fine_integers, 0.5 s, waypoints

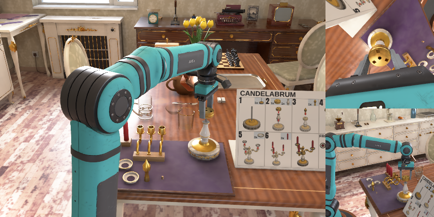R 444 -514 196, -4 -3 -100, -61 79 0, 57. Camera -440 -2 730, 83 -31 -46, -35 -94 0
44369,-51363,19553,10013,-29249,222,5722

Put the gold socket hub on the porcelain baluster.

44400,-51376,18241,10024,-29269,233,4734
